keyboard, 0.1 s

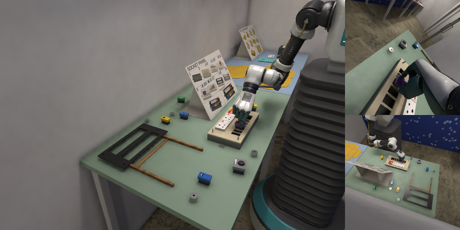R 291 530 861, -12 99 7, -46 1 -89, 9, tips 16 30 124, 15 63 125, 7 45 63, -11 43 56, -22 42 51. Base. Camera 599, -2 48 87, 100 4 0

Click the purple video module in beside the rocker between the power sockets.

> f1 x9
